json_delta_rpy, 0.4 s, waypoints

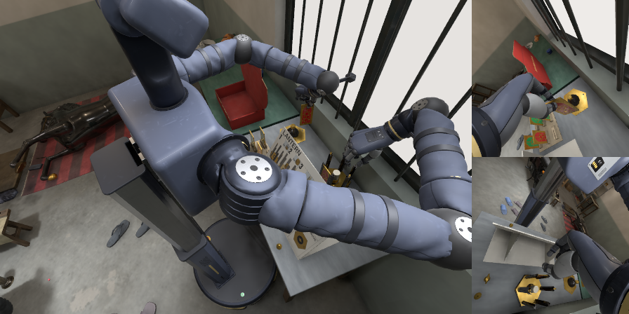R 440 -248 1123, -3 7 -100, -79 61 6, 7, tips 15 31 125, 16 62 125, 6 43 74, -10 40 66, -21 39 60. L 575 63 1087, 4 7 -100, -36 -93 -8, 0, tips 15 -39 124, 17 -52 126, 7 -45 63, -10 -43 55, -22 -42 51. Base. Camera -26 -400 1733, 27 55 -79, 80 -59 -14

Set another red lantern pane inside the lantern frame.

{"right": {"position": {"x": -0.6, "y": 0.7, "z": 0.3}, "thumb": {"thumb_x": 0.0, "thumb_y": 0.1, "thumb_z": 0.0}, "index": {"index_x": -0.1, "index_y": -0.1, "index_z": 0.0}, "middle": {"middle_x": 0.0, "middle_y": 0.1, "middle_z": 0.1}, "ring": {"ring_x": 0.0, "ring_y": 0.1, "ring_z": 0.1}, "little": {"little_x": 0.2, "little_y": -0.1, "little_z": 0.0}}, "left": {"position": {"x": 0.2, "y": -0.6, "z": -0.2}, "thumb": {"thumb_x": 3.0, "thumb_y": -11.0, "thumb_z": -4.0}, "index": {"index_x": 1.6, "index_y": 11.1, "index_z": -4.2}, "middle": {"middle_x": 0.0, "middle_y": 0.2, "middle_z": -0.2}, "ring": {"ring_x": -0.1, "ring_y": -0.2, "ring_z": -0.2}, "little": {"little_x": 0.3, "little_y": 0.0, "little_z": 0.0}}, "base": {"forward": 0.0, "left": 0.0, "turn_left": -12.3}}
